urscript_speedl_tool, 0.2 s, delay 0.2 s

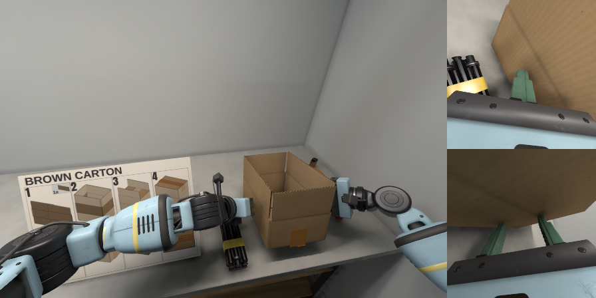R 287 459 402, -72 45 53, -10 -82 57, 60. L 84 467 363, 61 57 55, 79 -49 -36, 0. Base. Head 0 34. Camera 1361, 0 56 83, 100 0 0

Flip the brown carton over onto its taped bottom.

speedl(in_tool([-0.010, -0.027, 0.012, -0.07, 0.01, -0.07]), a=5) # right
rq_move(116) # right
speedl(in_tool([-0.019, -0.015, 0.017, 0.00, 0.00, 0.00]), a=5) # left
rq_move(255) # left
set_base([0.000, 0.000, 0.00])
set_head([0.00, 0.00])
